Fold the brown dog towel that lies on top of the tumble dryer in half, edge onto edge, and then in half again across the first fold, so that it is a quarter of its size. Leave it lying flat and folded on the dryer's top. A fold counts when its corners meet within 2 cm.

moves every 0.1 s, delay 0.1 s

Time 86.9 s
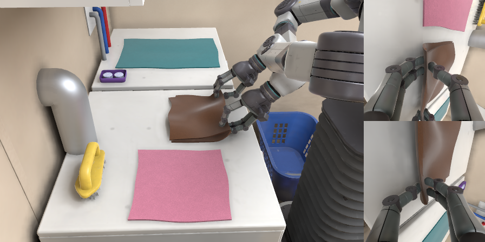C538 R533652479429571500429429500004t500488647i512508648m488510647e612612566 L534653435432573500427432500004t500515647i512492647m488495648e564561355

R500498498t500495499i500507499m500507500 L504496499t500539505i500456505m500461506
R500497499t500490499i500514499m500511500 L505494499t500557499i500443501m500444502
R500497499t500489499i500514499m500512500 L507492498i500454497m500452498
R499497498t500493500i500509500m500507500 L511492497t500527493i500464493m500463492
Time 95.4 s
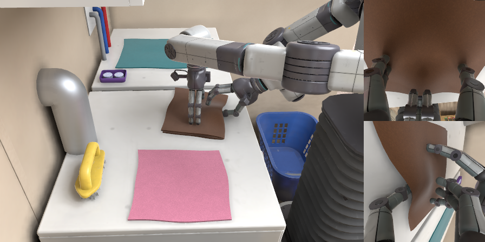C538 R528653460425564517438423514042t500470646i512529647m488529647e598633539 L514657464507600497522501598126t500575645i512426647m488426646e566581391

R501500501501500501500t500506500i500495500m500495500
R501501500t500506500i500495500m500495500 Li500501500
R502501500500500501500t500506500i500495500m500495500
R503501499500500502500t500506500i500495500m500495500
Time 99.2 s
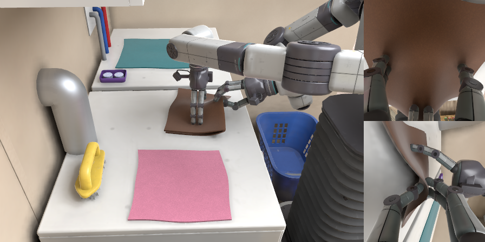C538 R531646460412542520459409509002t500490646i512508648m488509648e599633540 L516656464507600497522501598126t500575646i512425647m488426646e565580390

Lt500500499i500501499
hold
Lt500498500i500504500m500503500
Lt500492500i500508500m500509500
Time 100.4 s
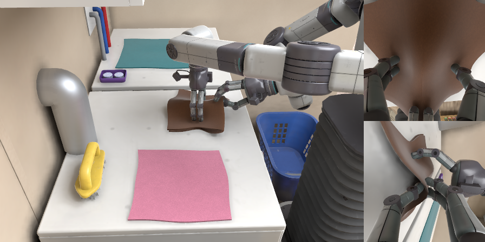C538 R531645460412542520459409509001t500490646i512508648m488509648e599633540 L516657464507600497522501598098t500561645i512447646m488444646e565580390

Lt500489500i500506500
Lt500488500i500505500m500506500
Lt500498501i500503500m500503500
Lt500494501i500507500m500508500
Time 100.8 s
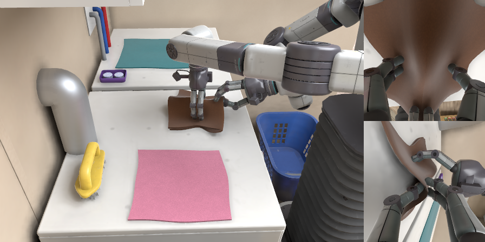C538 R531646460412542520459409509001t500490646i512508648m488509648e599633540 L516656464507600497522501598084t500554645i512454646m488451646e565580390

Lt500488501i500512500m500512500
L503503499t500486501i500513500m500514500
Lt500486500i500511500m500513500
Lt500488499i500510499m500512499
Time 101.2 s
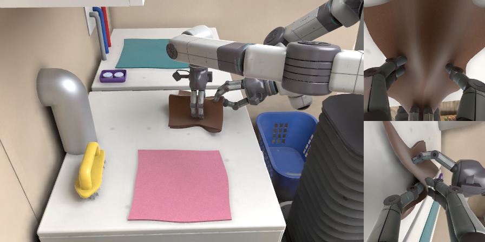C538 R531646460412542520459409509001t500490646i512508648m488509647e599633540 L516656464507600498522501598073t500549646i512461646m488456646e565580390

Lt500489499i500509499m500512499
Lt500491499i500508499m500511499
Lt500494500
Lt500496500i500504500m500508500
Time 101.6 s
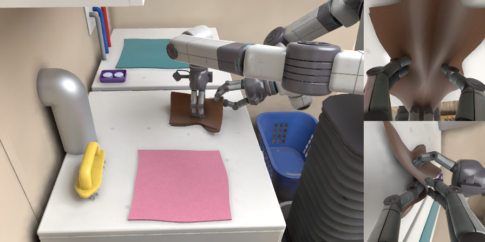C538 R531646460412542520459409509001t500490646i512508648m488509648e599633540 L516657464507600498522501598058t500541645i512469646m488462646e565580390

Lt500497500i500502500m500507500
Lt500498500i500501501m500506500
Lt500499500m500505500
Li500500501
Lt500499500
Lm500504500
L502502499t500500501
hold
Li500499500
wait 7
L502501500t500497499i500502500m500506499
Lt500493499i500504500m500509499
L502500501t500491499i500505499m500510499
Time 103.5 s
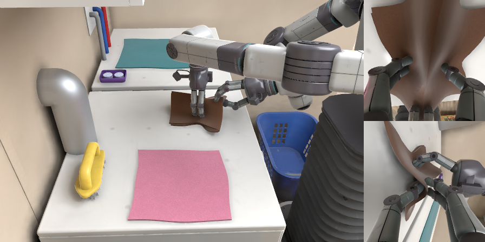C538 R531646460412542520459409509001t500490646i512508648m488509647e599633540 L516656464507600497522501598057t500541645i512470646m488463647e565580390

L502499500i500505499m500510499
L503498500t500493499i500505499m500510499
L503497499t500493500i500505500m500510499
L502496499t500494500i500505500m500509499
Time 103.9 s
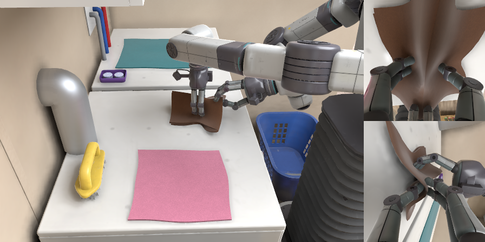C538 R531646460412542520459409509001t500490646i512508648m488509647e599633540 L516656464507600497522501598045t500534645i512475645m488469646e565580390

L501496499t500494500i500505500m500509499
L502496500t500494499i500505500m500509499
L502496500t500494499i500505500m500509499
Li500504500m500509499
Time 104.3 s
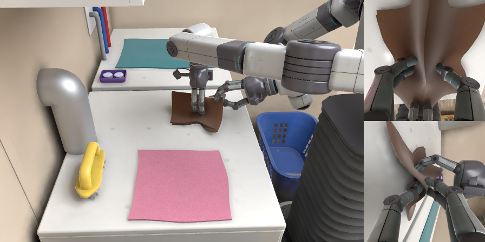C538 R531645460412542520459409509001t500490646i512508648m488509647e599633540 L516655464507600497522501598034t500529645i512481645m488473646e565579390

L501497499t500495499i500504499m500509498
L501497499t500494499i500504499m500509498
Lm500509498
Lm500509498
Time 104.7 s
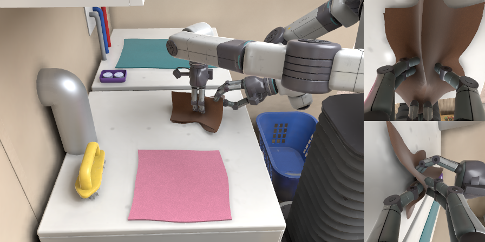C538 R531645460412542520459409509002t500490646i512508648m488509648e599633540 L516654464507600497522501598029t500526644i512484645m488475647e565579390

L502498499t500495499i500503500m500509498
Lm500509498
Lt500495499i500503499
Rt500511495 Li500503499m500509498
R500498499t500505497i500497497m500496498 Li500503499
R499498500t500493499i500508499m500507499 Lt500495499m500509498
R499497500t500486499i500515499m500514499 Lm500509498
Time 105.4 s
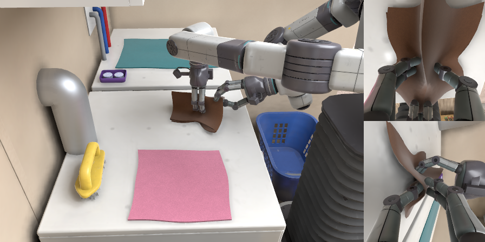C538 R531645460412542520459409509003t500490646i512508647m488510647e599633540 L516654464507600497522501598026t500525645i512486645m488477647e565579389

R500496499t500485500i500516500m500514500 Lt500494499i500503499
R501496499t500487500i500510500m500510500 Li500504500m500507499
R503496499t500492500m500504500
R507496498500500499500 Lt500494498i500505499m500506498
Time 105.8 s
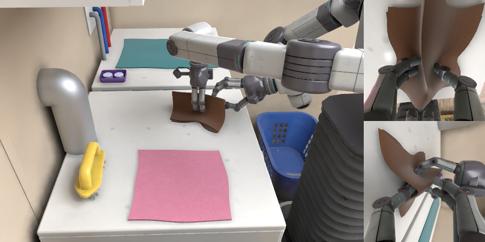C538 R531644460412542520459409509033t500474646i512523647m488524647e599633540 L516654464507600497522501598023t500524645i512486646m488482646e565579389

R511496497500500498500 Lt500493498m500506498
R515497496499500497500
R518497495499500496500t500501500e500502496 L501497499i500505499
R519495495499500495500t500502500e499502495 L501489499501499500500m500505499
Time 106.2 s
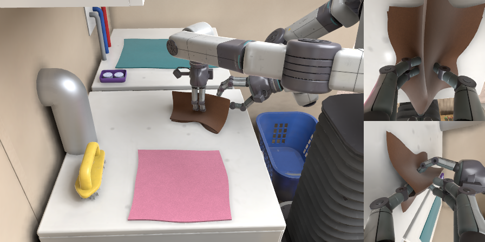C538 R537644459414546519455411510036t500471646i512524647m488524647e599634539 L516654464507600497522501598021t500523645i512487646m488484646e565579390

R517494496499500494500t500504500e499503494 L501481500502498500500
R514494496499500493500 L500475501503497500500
R511492497499500493500 L500472503505496499500m500504499
R508492498499501494500 L499468506507495499500
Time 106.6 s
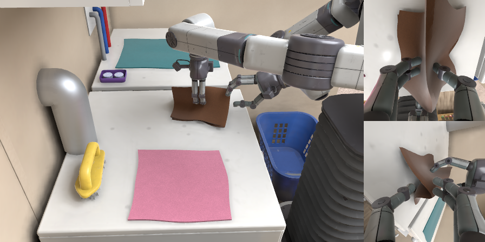C538 R543641458418555518446416512033t500474646i512524647m488524647e599636537 L516645465507600502518497598020t500523645i512487646m488485646e564574387

R506494498499500495500 L499467509508495499500t500493498m500504499
L499469514509495498500
L499474518510495499500
L499479520510495499500i500505498
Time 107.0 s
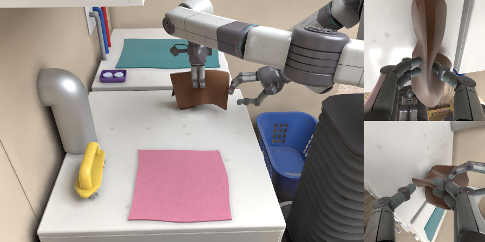C538 R544640457421559518443419513033t500475645i512524647m488524647e599636536 L515633471509599514511485598019t500523645i512487646m488486646e564572386

L499482519510496499500
L500486517509497500500
L500488514507497500500i500505499
L500493508504498500500
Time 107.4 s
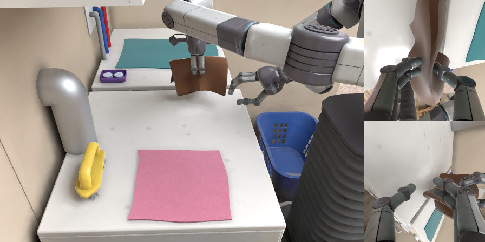C538 R544640457421559518443419513033t500475645i512524647m488524647e599636536 L514627480508596527505472596019t500523645i512488645m488487646e565571387

hold
L502498499501500500500
Lm500503499
L501498499
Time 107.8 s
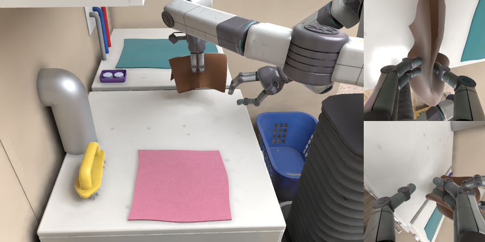C538 R544640457421559518443419513033t500475645i512524647m488524647e599636536 L514626481508595529504470595019t500523645i512488646m488487645e565572388

hold
hold
hold
hold
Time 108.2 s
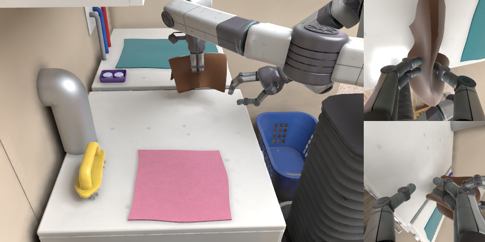C538 R544640457421559518443419513033t500475645i512524647m488524647e599636536 L514626481508595529504470595019t500523645i512488646m488487645e565572388

hold
hold
hold
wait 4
Re505506496
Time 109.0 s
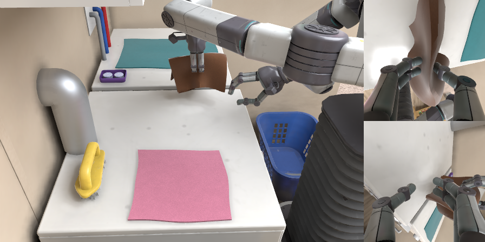C538 R544640457421559518443419513033t500475645i512524647m488524647e599636536 L514626481508595529504470595019t500523645i512488646m488487645e565572388

Re516517491
Re524524486
R501498499e527524483
Re529523481
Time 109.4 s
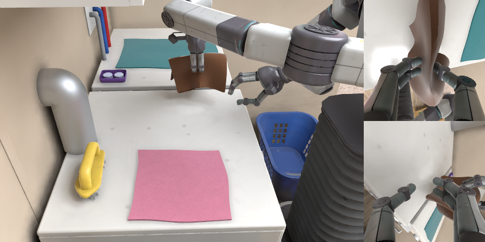C538 R544640457421559518442419513033t500475645i512524647m488524647e605643532 L514626481508595529504470595019t500523645i512488646m488487645e565572388

Re529522480
Re530521478
Re531519476
Re532517474
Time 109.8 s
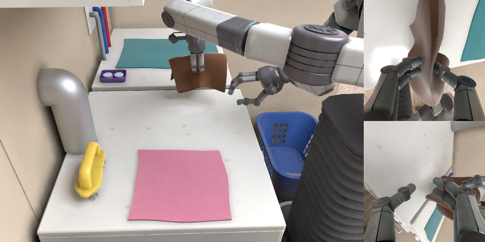C538 R544640457421559518442419513033t500475646i512524647m488524647e618653523 L514626481508595529504470595019t500523645i512488646m488487645e565572388

Re533515472
Re533513470
Re533510468
Re533507467
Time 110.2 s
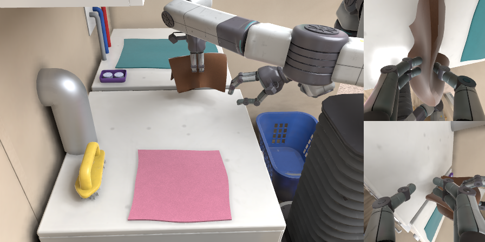C538 R544640457421559518442419513033t500475646i512524647m488524647e632659511 L514626481508595529504470595019t500523645i512488646m488487645e565572388

Re534504465
R504500499499500498500e526502468 L501500496502500500500
R509501500498500492500e511500475 L501502491506500500500
R512501501498499487500 L500504485509500500500
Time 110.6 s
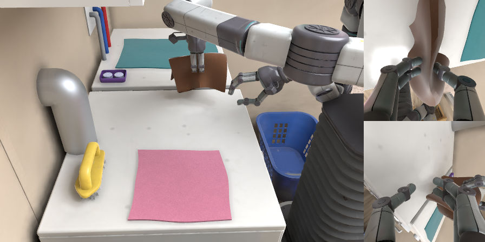C538 R544640457422560517441420513033t500475646i512524647m488524647e646662497 L514626481508595530504469595019t500523645i512488646m488487645e565572387

R512501500497498484500e497498472 L500506481512500500500
R512500502497498483500e495498466 L501510478514500499500
R510498505497497483500 L501513475515500499500t500493498
R507497505498497487500 L500517472516500499500e503528453
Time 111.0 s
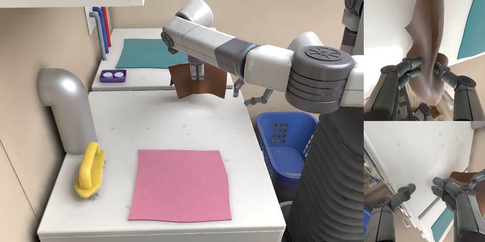C538 R550642458440579512423439515033t500475646i512524647m488524647e645661482 L514630473509587548504452587018t500523645i512488646m488487645e562581364

R504498502499498494500 L500519473516500499500
R502498501500500498500 L500522473514500499500t500493498
L501523474513500500500m500503499
L500523475511500500500
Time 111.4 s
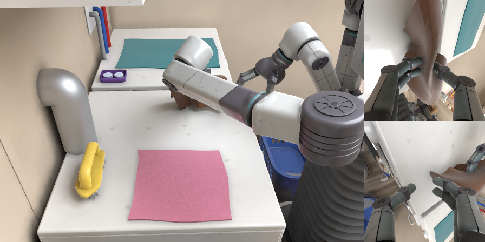C538 R551642459447584509417446514033t500475646i512524647m488524647e643660480 L513638463510576564503436576018t500523645i512488646m488487645e565590351

L500522477509500499500
L500520479508501500500
L500518482507500500500t500493498
L501515486504500500500
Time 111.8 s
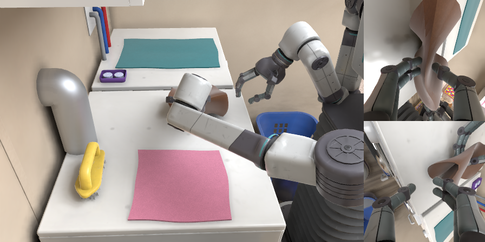C538 R551642459447584509417446514033t500475646i512524647m488524647e643660480 L512648452510566574503425566017t500523645i512488646m488488645e570602340

R501499501 L501513487503500500500
L501507492
L501503496
hold
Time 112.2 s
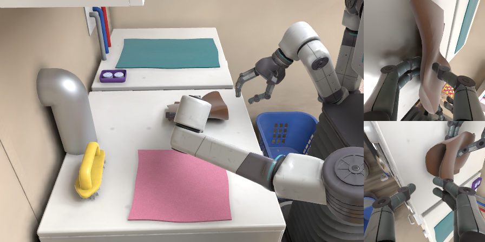C538 R551642459447584509417446514033t500475646i512524647m488524647e643660480 L512653447510562578503422562018t500523645i512488646m488487645e574608336

hold
hold
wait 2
R501499502 L501498502
hold
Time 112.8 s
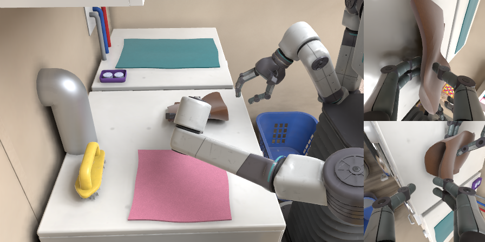C538 R551642459447584509417446514033t500475646i512524647m488524647e643660480 L512653447510562578503422562018t500523645i512488646m488487645e574608336

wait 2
Lt500494499i500503499m500501500
L501499499t500501500i500494501m500493501
L501498497t500508500i500484501m500484501
L501497495t500510500i500482500m500483501
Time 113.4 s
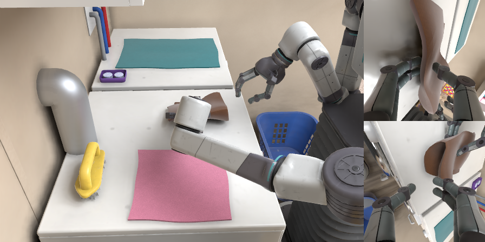C538 R551642460447584509417446514033t500475646i512524647m488524647e643660480 L512653447510562577503422562020t500523645i512486646m488485646e574608336

L500496492t500509500i500484499m500486500
L500494488t500504500i500492500m500493500
L500492484i500498500m500498500
L500491481
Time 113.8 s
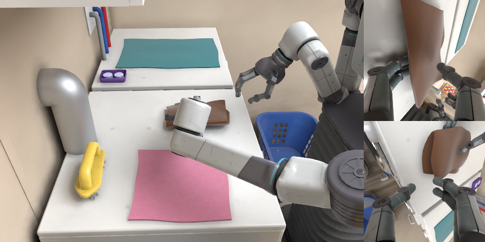C538 R551642460447584509417446514033t500475646i512524647m488524647e643660480 L512652443510562577503422562049t500533645i512467646m488468647e575607334

L500488479
L499485479499500500500
L497478484493500500500
L494472489486500500500
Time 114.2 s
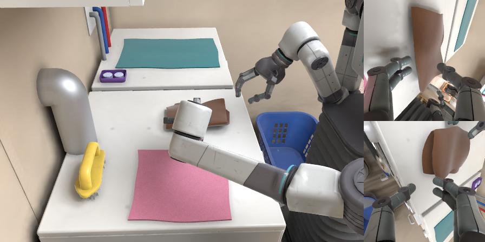C538 R551642459447584509417446514033t500475646i512524647m488524647e643660480 L511648434510563577503422563048t500533645i512468647m488468647e577605328

L492470496483501500500
L490473501481501500500
L488478506481500501500
L485479510482500501500
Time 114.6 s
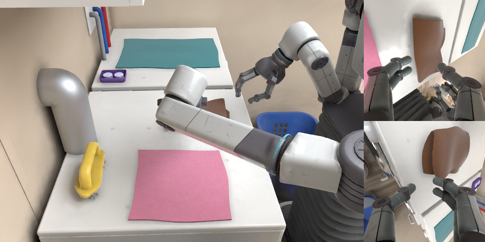C538 R551642459447584509417446514033t500475646i512524647m488524647e643660480 L507637431510579561504439579048t500533645i512468647m488468647e571590332

L484482515482500501500
L483484519482500501500
L484488519484500501500
L487490517487500501500
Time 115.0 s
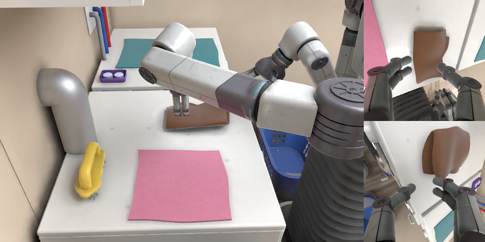C538 R551642459447584509417446514033t500475646i512524647m488524647e643660480 L500630436509592538504462592048t500533645i512468647m488468647e564578350

L493493510493500501500
hold
hold
hold
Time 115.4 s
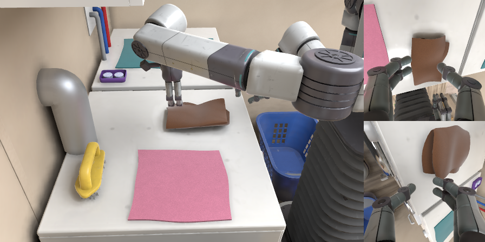C538 R551642460447584509417446514033t500475646i512524647m488524647e643660480 L496628441509596526505473596048t500533645i512468647m488468647e562573363

hold
hold
L509500506498500500500
L517503512496499499500
